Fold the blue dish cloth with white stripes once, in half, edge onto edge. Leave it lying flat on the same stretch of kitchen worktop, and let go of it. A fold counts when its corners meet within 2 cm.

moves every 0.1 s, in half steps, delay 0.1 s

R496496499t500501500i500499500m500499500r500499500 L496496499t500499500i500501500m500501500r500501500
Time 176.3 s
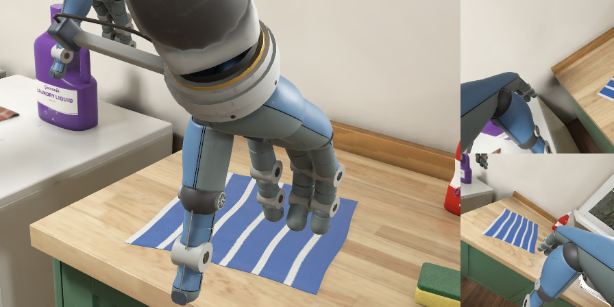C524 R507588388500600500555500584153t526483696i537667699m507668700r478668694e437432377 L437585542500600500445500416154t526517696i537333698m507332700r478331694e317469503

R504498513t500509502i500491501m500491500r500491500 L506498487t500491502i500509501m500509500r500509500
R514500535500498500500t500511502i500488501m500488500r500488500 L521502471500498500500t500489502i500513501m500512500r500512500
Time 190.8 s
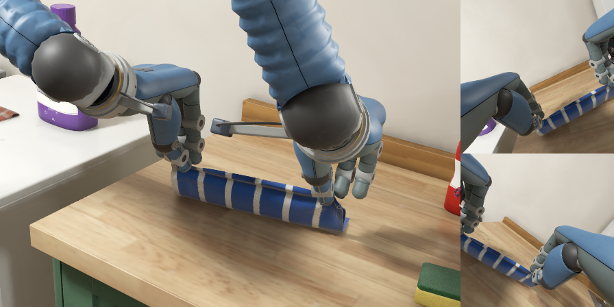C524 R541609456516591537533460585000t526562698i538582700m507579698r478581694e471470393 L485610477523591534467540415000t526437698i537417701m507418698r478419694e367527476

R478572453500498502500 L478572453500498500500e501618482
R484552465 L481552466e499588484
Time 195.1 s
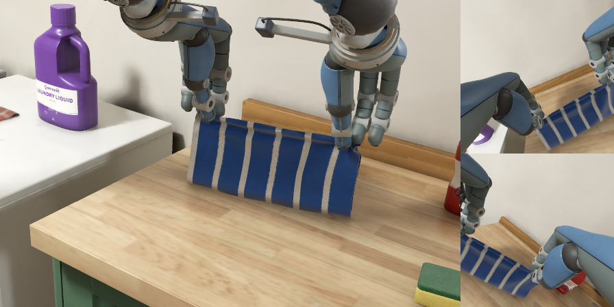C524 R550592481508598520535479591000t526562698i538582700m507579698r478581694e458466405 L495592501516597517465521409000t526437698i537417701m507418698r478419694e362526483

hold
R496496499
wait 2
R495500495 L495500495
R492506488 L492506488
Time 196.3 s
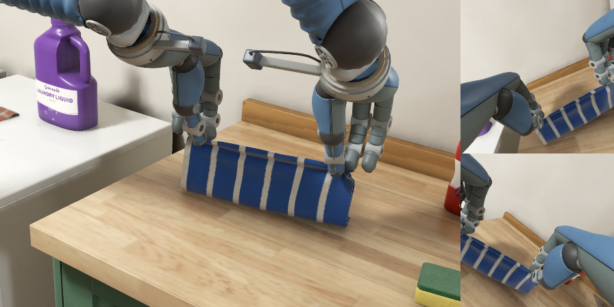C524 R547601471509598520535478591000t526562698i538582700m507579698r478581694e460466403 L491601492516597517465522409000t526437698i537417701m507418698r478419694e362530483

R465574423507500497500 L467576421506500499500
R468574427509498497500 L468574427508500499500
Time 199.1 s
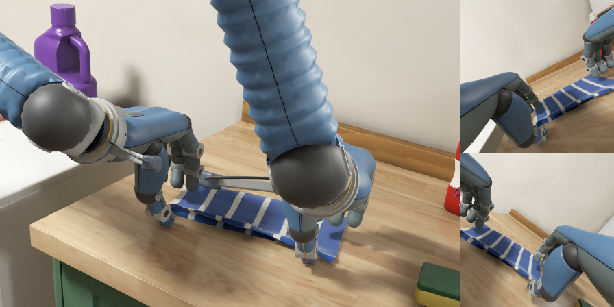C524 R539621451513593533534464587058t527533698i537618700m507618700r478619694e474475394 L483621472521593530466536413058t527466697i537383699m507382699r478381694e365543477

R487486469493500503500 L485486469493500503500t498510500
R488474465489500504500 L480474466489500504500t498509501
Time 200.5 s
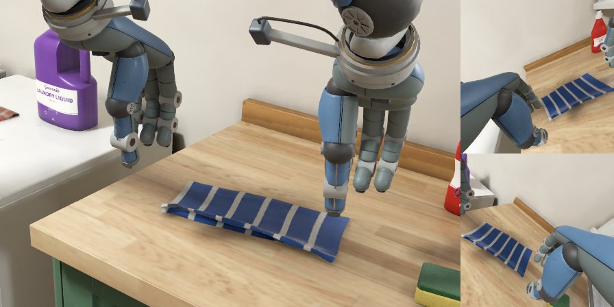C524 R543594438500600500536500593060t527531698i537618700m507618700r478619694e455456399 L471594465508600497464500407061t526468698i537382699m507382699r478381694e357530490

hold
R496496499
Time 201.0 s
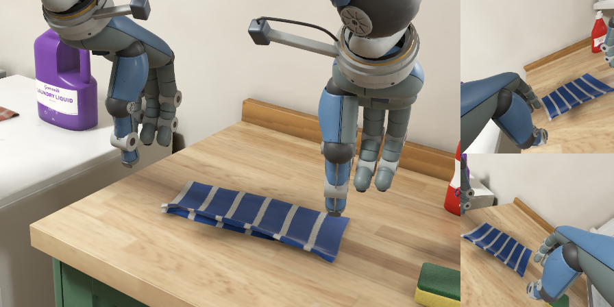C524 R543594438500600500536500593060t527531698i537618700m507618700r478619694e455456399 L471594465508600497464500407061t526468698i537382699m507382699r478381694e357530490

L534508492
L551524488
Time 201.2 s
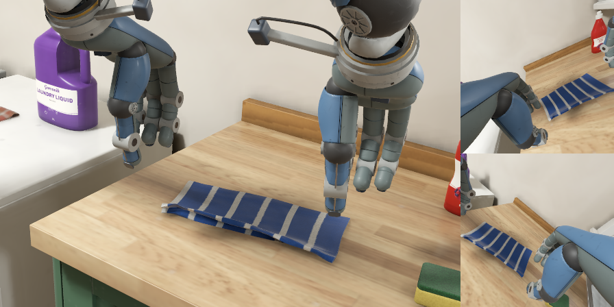C524 R543594438501600500536500593060t527531698i537618700m507618700r478619694e455456399 L474595465508600497464500407061t526468698i537382699m507382699r478381694e358530488

L557544486500500498500e541532440
L553568487501500496500e536546443
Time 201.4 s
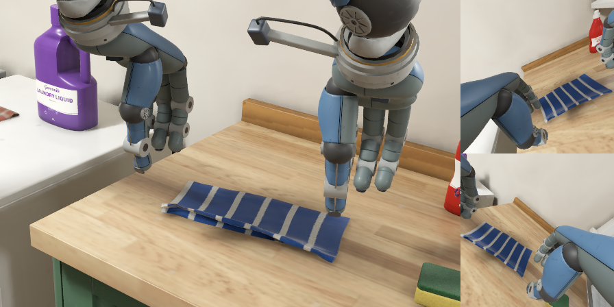C524 R543594438501600500536500593060t527531698i537618700m507618700r478619694e455456399 L479598464507600496464499407061t526468698i537382699m507382699r478381694e361531484

L542586491e527556452
L527594495e519560461
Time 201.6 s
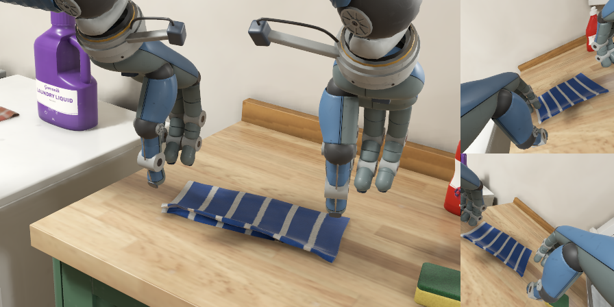C524 R543595438501600500536500593060t527531698i537618700m507618700r478619694e454456399 L483605463507600496464499407061t526468698i537382699m507382699r478381694e364535480

L515590496501500494500
L505576497
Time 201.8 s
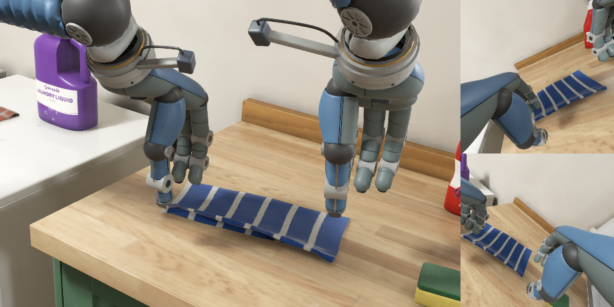C524 R543594438501600500536500593060t527531698i537618700m507618700r478619694e454456399 L485613463507600496464499407061t526468698i537382699m507382699r478381694e365539477

L499560494
L495542491
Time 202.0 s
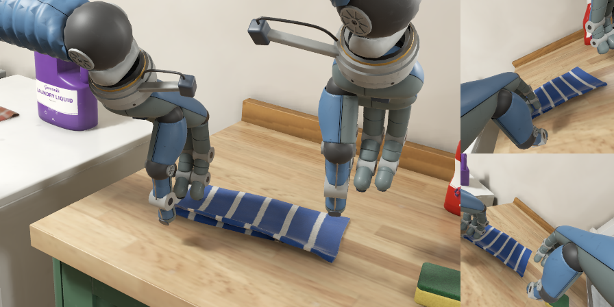C524 R543594438501600500536500593060t527531698i537618700m507618700r478619694e454456399 L486619463508600496464500407061t526468698i537382699m507382699r478381694e365542477

L493530491
L493520493
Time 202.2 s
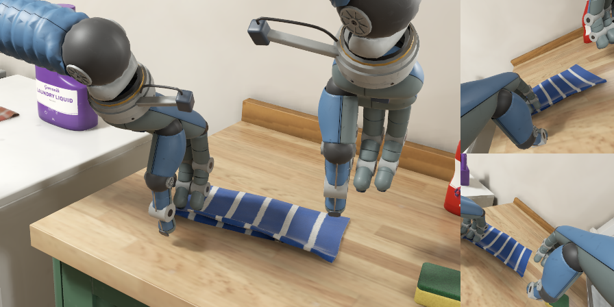C524 R543594438500600500536500593060t527531698i537618700m507618700r478619694e454456399 L486622462509600496464500407061t526468698i537382699m507382699r478381694e365544476

L494512497
L496504499
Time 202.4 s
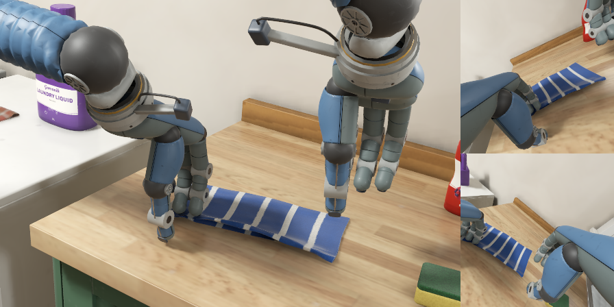C524 R543594438500600500536500593060t527531698i537618700m507618700r478619694e454456399 L485624461509600497464500407061t526468698i537382699m507382699r478381694e364545476

L496498499
L496488499
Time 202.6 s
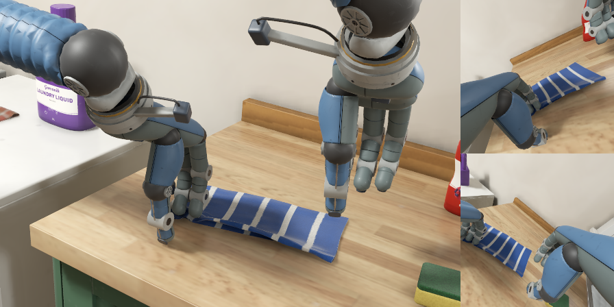C524 R543594438500600500536500593060t527531698i537618700m507618700r478619694e454456399 L485624462509600497464500407060t526468698i537382699m507382699r478381694e364545476

L496476499
L492452501
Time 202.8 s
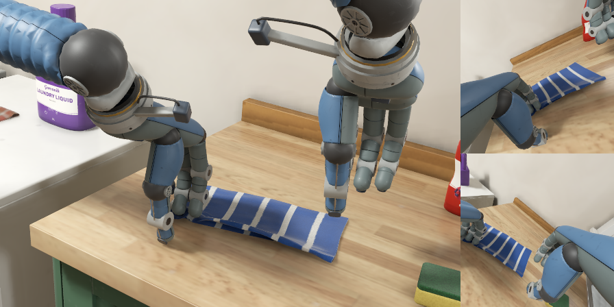C524 R543594438500600500536500593060t527531698i537618700m507618700r478619694e454456399 L485623462509600497464500407060t526468698i537382699m507382699r478381694e364545476

L484428501
L464408508e489462527
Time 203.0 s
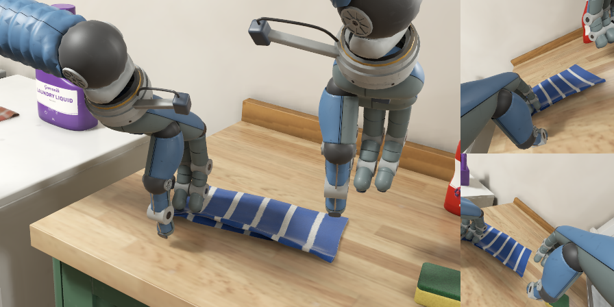C524 R543594438500600500536500593060t527531698i537618700m507618700r478619694e454456399 L485618462510599497464500407061t526468698i537382699m507382699r478381694e364542478

L443398514501500504500e479460539
L417402524501500506500
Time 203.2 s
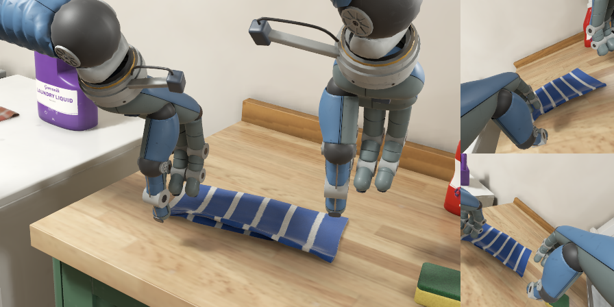C524 R543594438500600500536500593060t527531698i537618700m507618700r478619694e454456399 L481610462510599497464501407061t526468698i537382699m507382699r478381694e362538482

L397414533501500508500
L384430539501500508500
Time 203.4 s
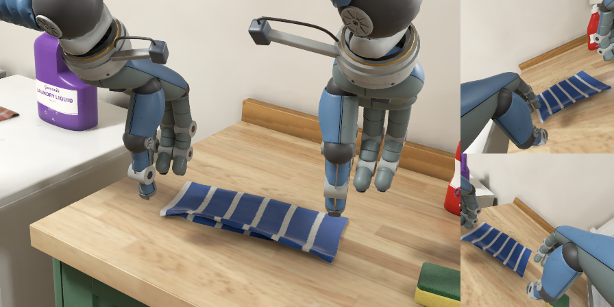C524 R543594438500600500536500593060t527531698i537618700m507618700r478619694e454456399 L474603465509600498464501407061t526468698i537382699m507382699r478381694e358534488

L377444542500500510500e436478574
L382460538500500510500e442474563
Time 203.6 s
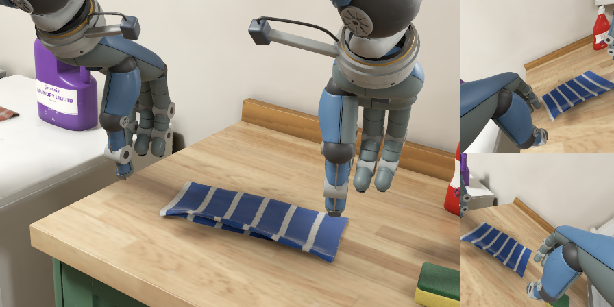C524 R543594438500600500536500593060t527531698i537618700m507618700r478619694e455456399 L464598468508600499464502407061t526468698i537382699m507382699r478381694e351532496

Re510520512 L393472534500500512500e446458556
L414482530e456452541
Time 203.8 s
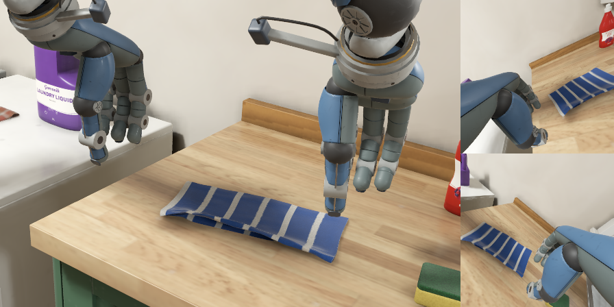C524 R543594438500600500536500593060t527531698i537618700m507618700r478619694e455456399 L457596471507600499464502407061t526468698i537382699m507382699r478381694e348531499

L433488523e469450527
L459494515e481468515
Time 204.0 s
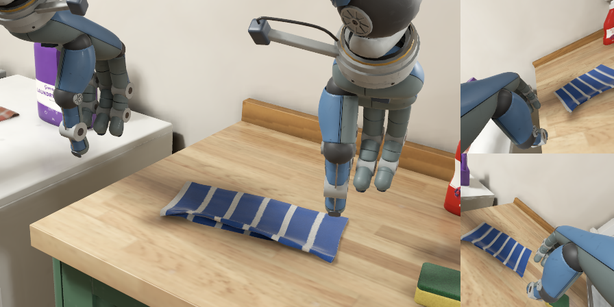C524 R543594438500600500536500593060t527531698i537618700m507618700r478619694e455456399 L450594473506600499464501407061t526468698i537382699m507382699r478381694e343527504

L479494506
hold
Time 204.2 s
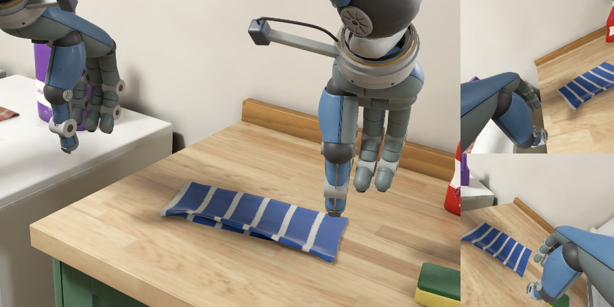C524 R543594438500600500536500593060t527531698i537618700m507618700r478619694e455457399 L447594475505600499464501407061t526468698i537382699m507382699r478381694e340523506

hold
hold
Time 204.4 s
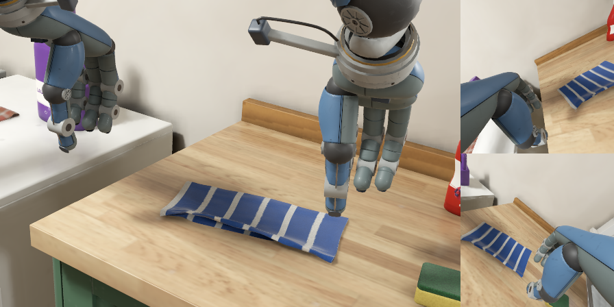C524 R543594438500600500536500593060t527531698i537618700m507618700r478619694e455457399 L446594474503600499464500407061t526468698i537382699m507382699r478381694e340522506

hold
R472496511
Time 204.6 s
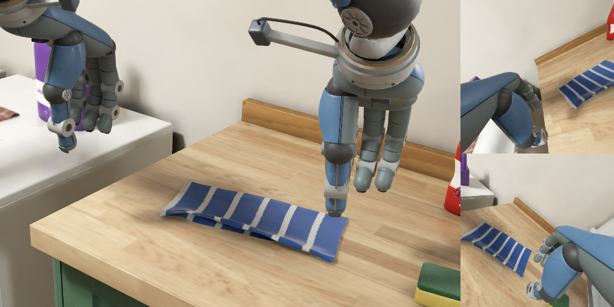C524 R543594438500600500536500593060t527531698i537618700m507618700r478619694e454457399 L446594474503600499464500407061t526468698i537382699m507382699r478381694e341522506

R446500521500500502500
R415504534
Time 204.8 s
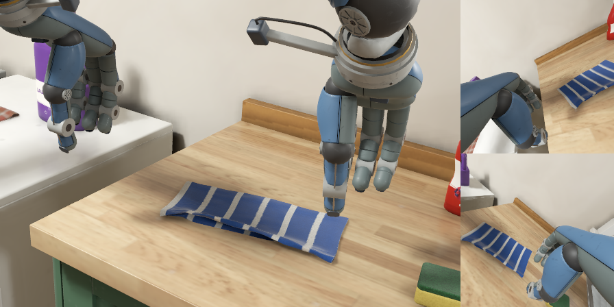C524 R540595439500600500536500593060t527531698i537618700m507618700r478619694e453456400 L446594474503600499464500407061t526468698i537382699m507382699r478381694e340522506

R397506541500500502500
R386510547501500504500
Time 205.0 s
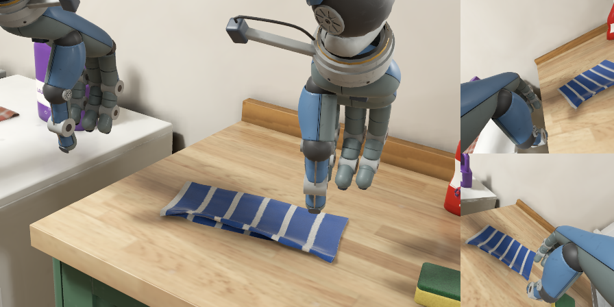C524 R535595441500600500536500593060t527531698i537618700m507618700r478619694e451455401 L446594475503600499464500407061t526468698i537382699m507382699r478381694e341522506

R384518547e459492527
R384526547501500506500e465500528
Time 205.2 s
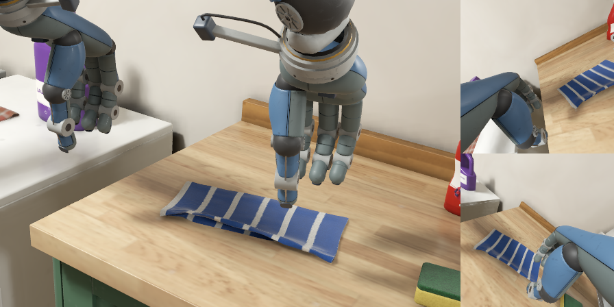C524 R523597446499600501537500593060t527531698i537618700m507618700r478619694e443452404 L446594475503600499464500407061t526468698i537382699m507382699r478381694e341522506

R391532544501498506500e471506529
R397540541503498507500e478516535
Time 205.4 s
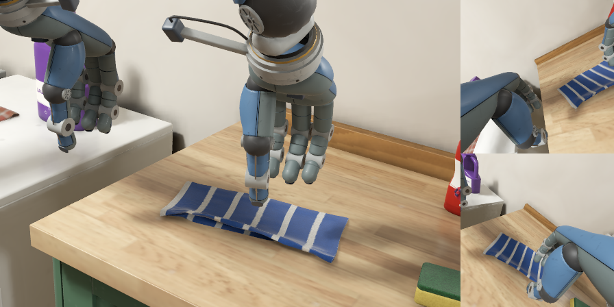C524 R514599450498600501537500593060t527531698i537618700m507618700r478619694e439450406 L446594474503600499464500407061t526468698i537382699m507382699r478381694e341522506

R406546537503498507500
R420550531503498507500
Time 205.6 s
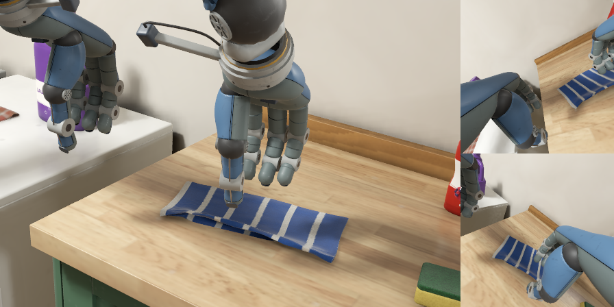C524 R506603454497600502536500593060t527531698i537618700m507618700r478619694e436451409 L446594474503600499464500407061t526468698i537382699m507382699r478381694e341522506

R435552525503498507500
R450550520
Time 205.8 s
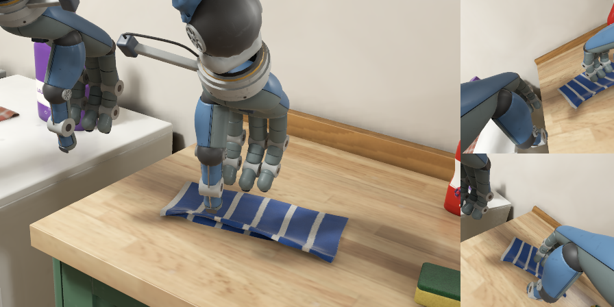C524 R500608456495600502536500593060t527531698i537618700m507618700r478619694e436453411 L446594475503600499464500407061t526468698i537382699m507382699r478381694e341522506

R461550516501500504500
R472544509501500504500
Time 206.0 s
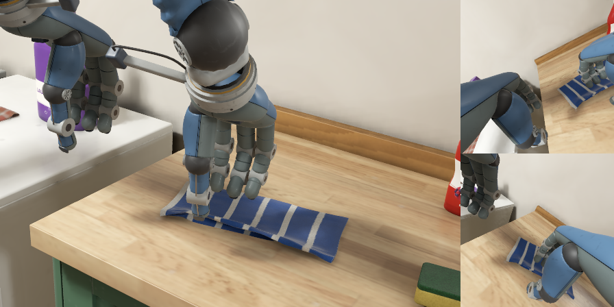C524 R497612458494600502536500593060t527531698i537618700m507618700r478619694e436456414 L446594475503600499464500407061t526468698i537382699m507382699r478381694e341522506

R479540506501500504500
R486538500
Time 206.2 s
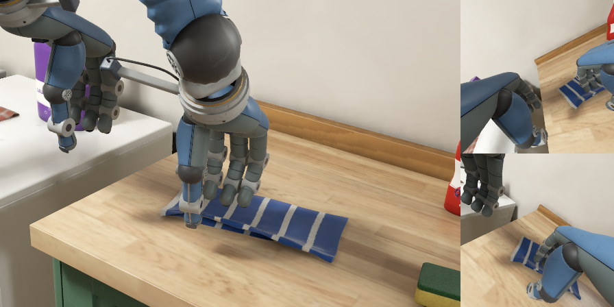C524 R495616458493600503536500593060t527531698i537618700m507618700r478619694e437458415 L446594475503600499464500407061t526468698i537382699m507382699r478381694e341522506

R490538496
R493536493
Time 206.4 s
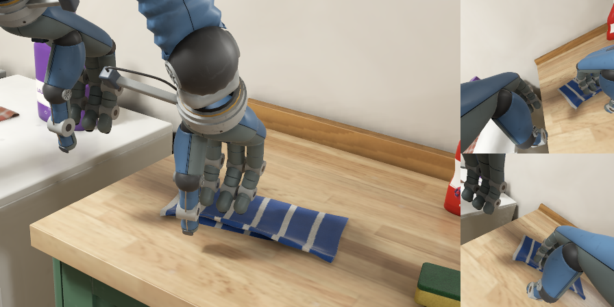C524 R495620458492600503536500593060t527531698i537618700m507618700r478619694e439460416 L446594474503600499464500407061t526468698i537382699m507382699r478381694e341522506

R495528493
R495518493
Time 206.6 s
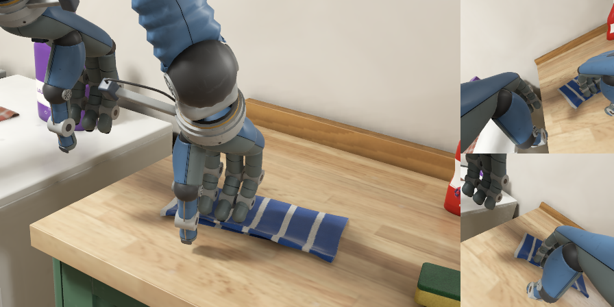C524 R494623458492600503536500593060t527531698i537618700m507618700r478619694e440463417 L446594475503600499464500407061t526468698i537382699m507382699r478381694e341522506

R495508495
R494502497
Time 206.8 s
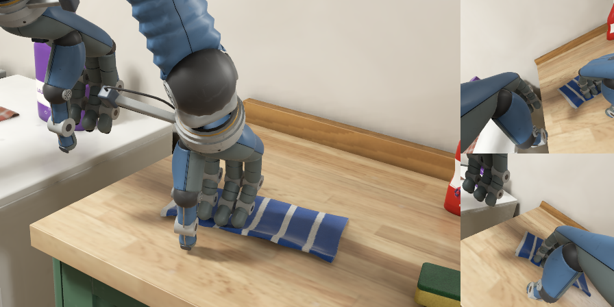C524 R494624457492600503536500593060t527531698i537618700m507618700r478619694e441464418 L446594475503600499464500407061t526468698i537382699m507382699r478381694e341522506

hold
R496488499
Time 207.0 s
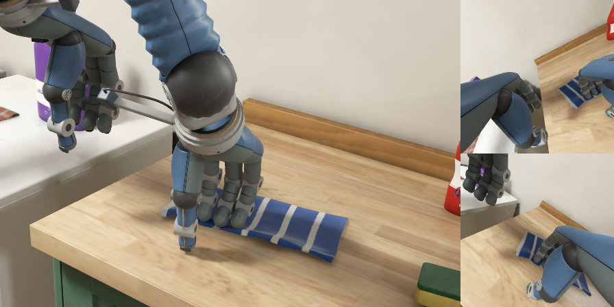C524 R494624457492600503536500593060t527531698i537618700m507618700r478619694e441464418 L446594474503600499464500407061t526468698i537382699m507382699r478381694e341522506

R498476498
R511462494
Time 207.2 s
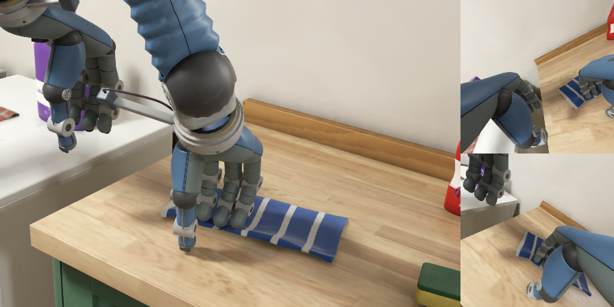C524 R494623457492600503536500593060t527531698i537618700m507618700r478619694e440463417 L446594475503600499464500407061t526468698i537382699m507382699r478381694e341522506

R526454488e512484478
R554458479e533494471
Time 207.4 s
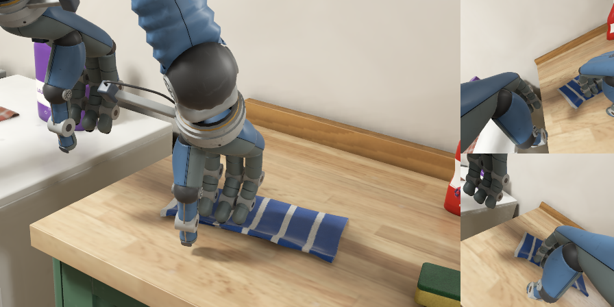C524 R496620457492600503536500593060t527531698i537618700m507618700r478619694e440460415 L446594475503600499464500407061t526468698i537382699m507382699r478381694e341522506

R578468471e552508468
R589488467
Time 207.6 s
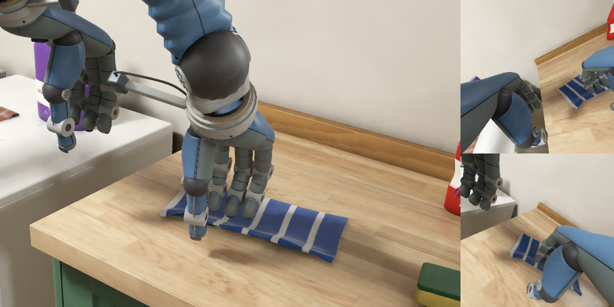C524 R502617455492600503536500593060t527531698i537618700m507618700r478619694e443460413 L446594474503600499464500407061t526468698i537382699m507382699r478381694e341522506

R583506466
R557524473
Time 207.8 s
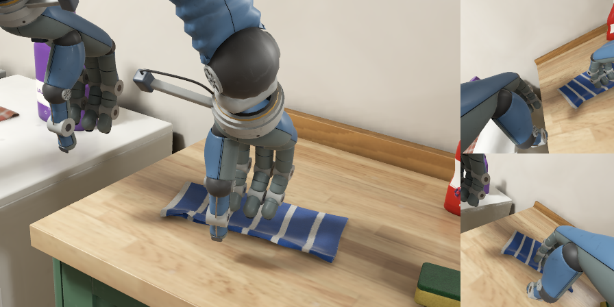C524 R509617452491600503535501594060t527531698i537618700m507618700r478619694e448461410 L446594474503600499464500407061t526468698i537382699m507382699r478381694e341522506

R531532483
R508532489
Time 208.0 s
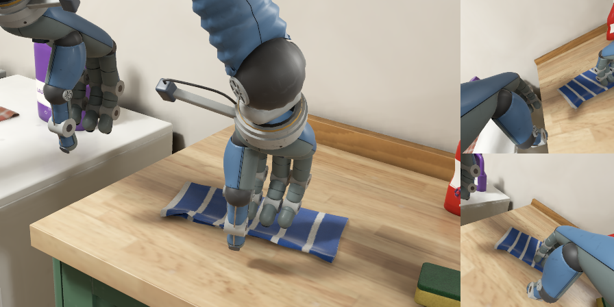C524 R513620450491600503535501594060t527531698i537618700m507618700r478619694e452464409 L447594474503600499464500407061t526468698i537382699m507382699r478381694e341522506

R497526493
R495516495
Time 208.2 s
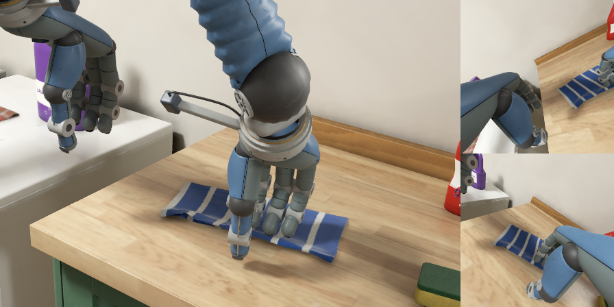C524 R514623450491600503536500593060t527531698i537618700m507618700r478619694e454466409 L446594475503600499464500407061t526468698i537382699m507382699r478381694e341522506

R495510495
hold
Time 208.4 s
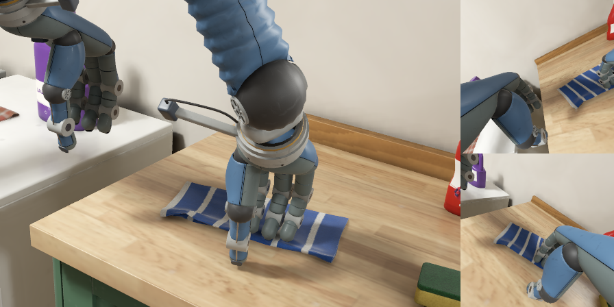C524 R513624449492600503536500593060t527531698i537618700m507618700r478619694e454467410 L446594475503600499464500407061t526468698i537382699m507382699r478381694e341522506

hold
R496488499
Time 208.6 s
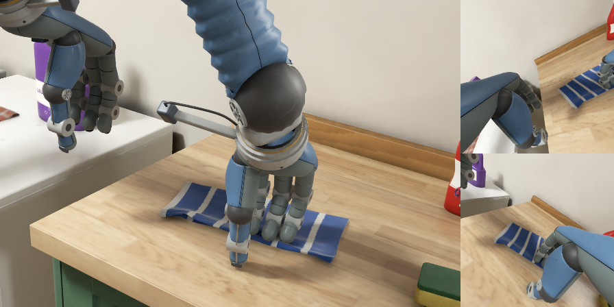C524 R514624449492600503536500593060t527531698i537618700m507618700r478619694e454467410 L446594474503600499464500407061t526468698i537382699m507382699r478381694e341522506

R498476498
R501450496
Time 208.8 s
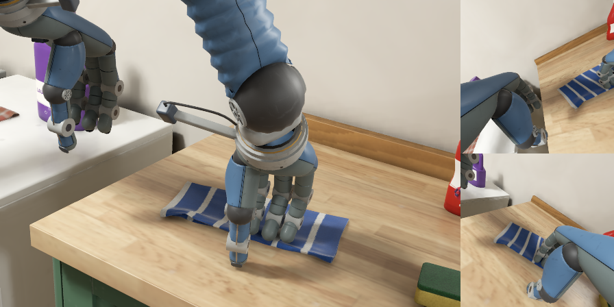C524 R514623449492600503536500593060t527531698i537618700m507618700r478619694e454466410 L446594474503600499464500407061t526468698i537382699m507382699r478381694e341522506

R507426493
R523404484500500498500
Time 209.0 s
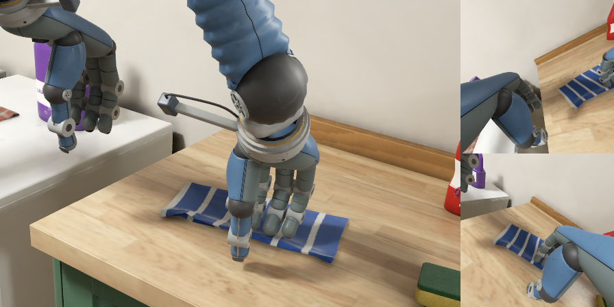C524 R514618449492600503536500593060t527531698i537618700m507618700r478619694e452463408 L446594475503600499464500407061t526468698i537382699m507382699r478381694e341522506

R539392472499500496500
R562396460497500495500
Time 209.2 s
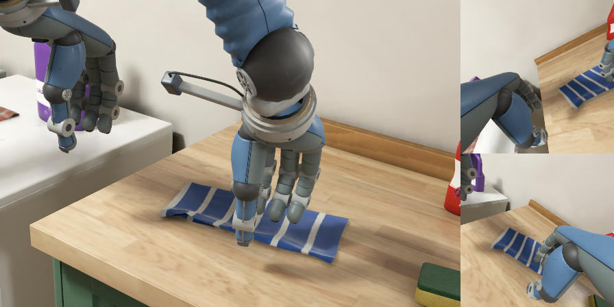C524 R517610447494600503536499593060t527531698i537618700m507618700r478619694e450458405 L446594474503600499464500407061t526468698i537382699m507382699r478381694e341522506

R577408453497500493500
R588428446495500493500
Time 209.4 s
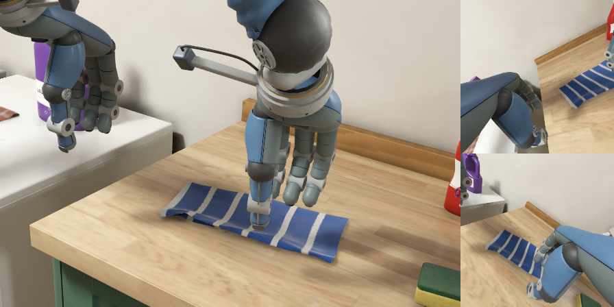C524 R523602443495600502536500593060t527531698i537618700m507618700r478619694e449454402 L446594474503600499464500407061t526468698i537382699m507382699r478381694e341522506

R591444443495500491500
R580462451
